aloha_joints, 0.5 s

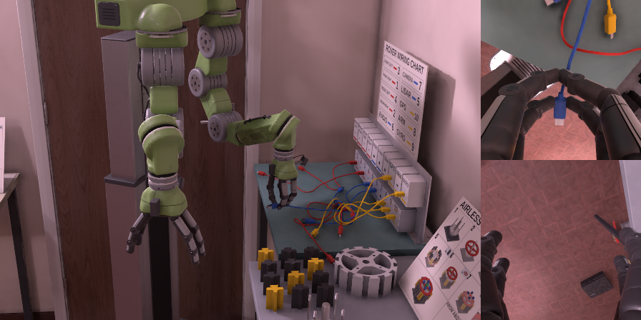R joints 63 4 81 32 110 160 43, 296 -618 265, 0 0 -100, 100 7 0, 126, tips 18 -74 147, 18 74 147, -18 74 147, -18 -74 147. L joints -32 -26 52 86 59 -147 -127, 362 23 104, 0 1 -100, 78 -62 0, 0, tips 18 2 147, 18 -6 148, -18 -13 147, -18 12 147. Torso joints 813. Base. Camera 847 -1629 918, -33 87 -37, 93 36 1
[-0.557, -0.450, 0.908, 1.504, 1.035, -2.572, -2.220, 0.00, 0.018, 0.002, 0.147, 0.018, -0.006, 0.148, -0.018, -0.013, 0.147, -0.018, 0.012, 0.147, 1.098, 0.072, 1.407, 0.560, 1.917, 2.785, 0.749, 1.00, 0.018, -0.074, 0.147, 0.018, 0.074, 0.147, -0.018, 0.074, 0.147, -0.018, -0.074, 0.147, 0.813, 0.000, 0.000, 0.000]

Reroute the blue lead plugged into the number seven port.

[-0.567, -0.452, 0.908, 1.503, 1.042, -2.567, -2.221, 0.00, 0.019, -0.028, 0.126, 0.018, 0.038, 0.112, -0.018, 0.031, 0.115, -0.018, -0.032, 0.115, 1.097, 0.071, 1.408, 0.561, 1.917, 2.785, 0.749, 1.00, 0.018, -0.074, 0.147, 0.018, 0.074, 0.147, -0.018, 0.074, 0.147, -0.018, -0.074, 0.147, 0.813, 0.000, 0.000, 0.000]
